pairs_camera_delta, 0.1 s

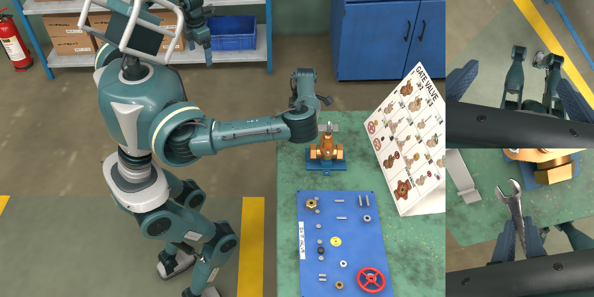R 270 -82 1558, 6 68 73, -14 73 -67, 14. L -79 -332 1582, 9 68 72, 53 58 -62, 110. Base. Camera 1196, -9 -68 -72

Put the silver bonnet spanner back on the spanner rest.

R: position x=+35 y=-27 z=+29 rotation rx=-0.2 ry=-0.3 rz=-1.8 grip=-14 | L: position x=+0 y=+0 z=+0 rotation rx=-0.1 ry=+0.0 rz=+0.0 | base forward=+0 left=+0 turn_left=+0.0
